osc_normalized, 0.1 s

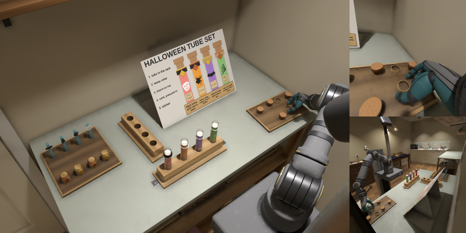R 384 -450 25, 38 33 -87, 66 -75 0, 28, tips 13 11 104, 13 67 105, 5 36 62. Base. Camera -69 493 960, 55 -39 -74, -57 -82 0

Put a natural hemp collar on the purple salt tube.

[0.000, 0.000, 0.000, 0.000, 0.000, 0.000, 0.29, 0.000, 0.000, 0.000, 0.000, 0.000, 0.000, 0.000, 0.000, 0.000, 0.000, 0.000, 0.000]
